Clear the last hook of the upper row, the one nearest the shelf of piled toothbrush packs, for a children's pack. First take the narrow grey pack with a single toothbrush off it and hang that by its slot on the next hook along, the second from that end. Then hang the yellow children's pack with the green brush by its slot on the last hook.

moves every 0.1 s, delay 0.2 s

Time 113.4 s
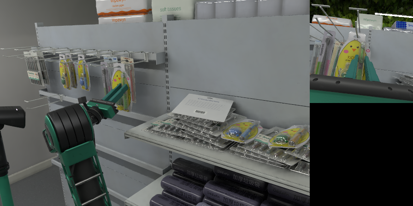C517 R457572558555460573580501440021e432567425

hold
hold
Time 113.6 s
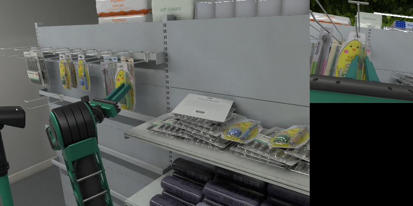C517 R459572560557459572579501438021e433567429

R499498499
hold
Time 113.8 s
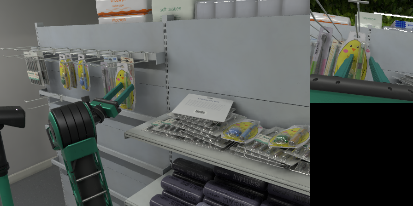C517 R459573560556459572579501438054e432567429

hold
hold
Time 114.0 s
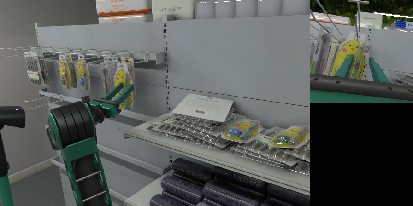C517 R459573560556459572579501438054e432567429

hold
hold
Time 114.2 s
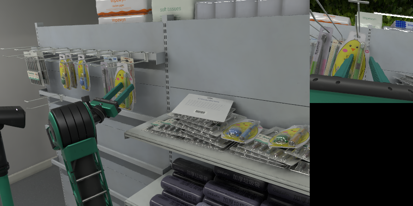C517 R459572561556459572579501438054e432567429

R500498498
hold
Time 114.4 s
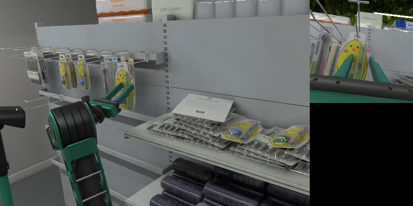C517 R459572561556459572579501438054e432567429

hold
hold
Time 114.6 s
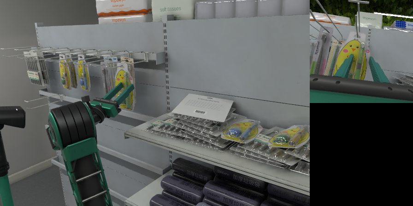C517 R459572561556459572579501439054e432567428

R492500490500499500505e495501497
R485502482499497500520e479504479
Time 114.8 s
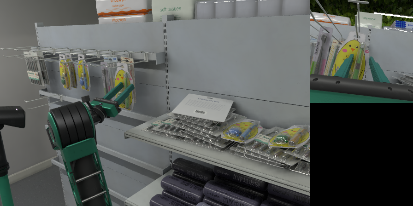C517 R460572561556459572579501438054e432567428

R477502472499494500500e471508459
R476503467499491500522
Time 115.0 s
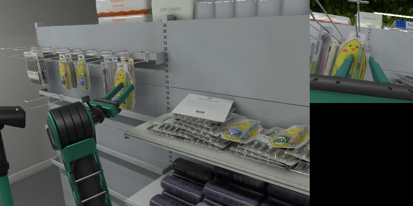C517 R459573560556459572579501439054e430567426

R474501462499488500500
R477500461499487501509
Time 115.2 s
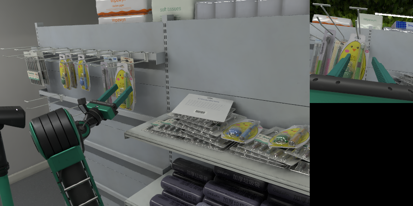C517 R455573555553459574581500442074e422569416

R483499467499489501500
R488500477499492501500
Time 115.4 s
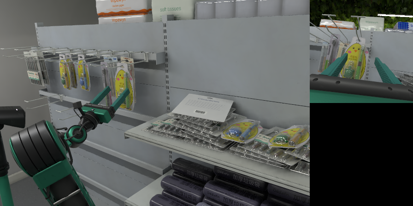C517 R451574549549459577584500446094e418573402

R494501489
R497499495500498500500
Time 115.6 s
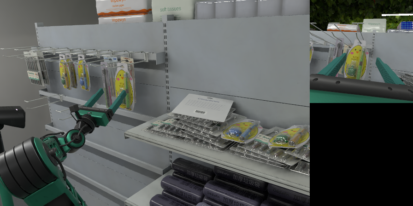C517 R446574542542460581589501454103e418578388

hold
hold
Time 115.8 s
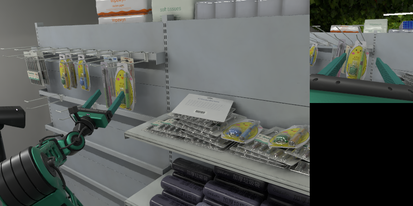C517 R445574538538460583591501459103e419580383

hold
hold
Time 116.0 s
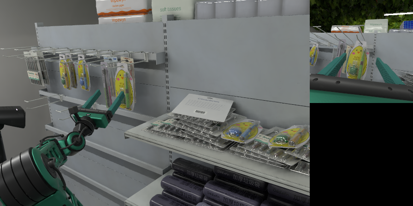C517 R445574537537460584591501460103e419580383

R498500500
hold
hold
